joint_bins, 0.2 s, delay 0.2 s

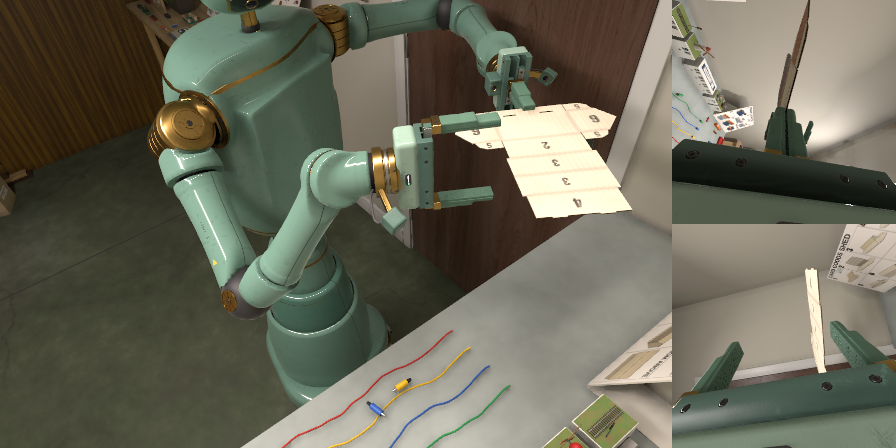R joints 45 25 -14 118 60 -64 115, 572 -150 1351, 84 55 2, 2 1 -100, 110. L joints 88 53 -87 107 -18 4 14, 560 85 1299, 55 -84 -1, 1 0 100, 1. Torso joints 434. Base. Camera 726 -659 1737, -48 56 -68, 83 55 -13

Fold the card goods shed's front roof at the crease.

120 123 125 120 121 142 116 127 128 128 128 128 128 128 128 0 128 128 128 128
